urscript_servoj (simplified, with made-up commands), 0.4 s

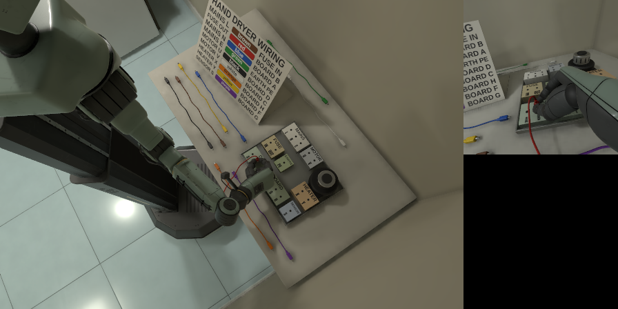R joints 45 -8 108 58 -100 -25, 413 -40 935, -7 71 -70, 99 12 2, 0, tips 22 45 149, 21 70 151, 8 54 75, -14 52 67. Torso joints 750. Base. Camera 396 -329 2045, -7 28 -96, 100 -3 -8
servoj([0.7872, -0.1321, 1.8812, 1.0081, -1.7398, -0.4440])
rq_move(255)
set_thumb([0.022, 0.045, 0.149])
set_index([0.021, 0.070, 0.151])
set_middle([0.008, 0.054, 0.075])
set_ring([-0.014, 0.052, 0.067])
set_torso([0.750])
set_base([0.000, 0.000, 0.0000])

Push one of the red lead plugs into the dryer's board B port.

servoj([0.7847, -0.1382, 1.8564, 1.0001, -1.7219, -0.4683])
rq_move(254)
set_thumb([0.024, 0.075, 0.136])
set_index([0.027, 0.039, 0.137])
set_middle([0.008, 0.054, 0.076])
set_base([0.000, 0.000, 0.0002])
